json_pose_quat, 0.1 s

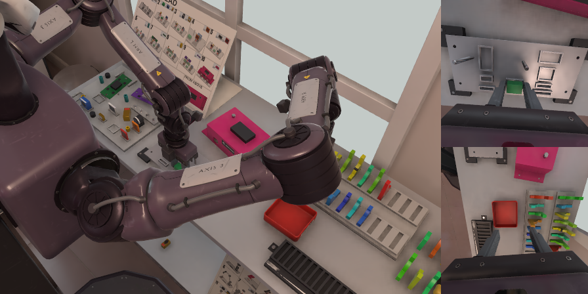R 524 -311 203, 0 1 -100, 99 13 0, 60. L 389 8 33, 0 0 -100, 1 -100 0, 36. Base. Camera -73 -594 1038, 46 44 -77, 69 -73 0
{"right": {"position": [0.524, -0.311, 0.203], "rotation": [0.001, -0.659, -0.753, -0.003], "gripper": 0.060}, "left": {"position": [0.389, 0.008, 0.033], "rotation": [0.002, -1.000, -0.006, 0.001], "gripper": 0.036}, "base": [0.000, 0.000, 0.000]}

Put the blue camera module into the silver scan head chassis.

{"right": {"rotation": [0.001, -0.659, -0.753, -0.002]}, "left": {"position": [0.389, 0.008, 0.036]}}
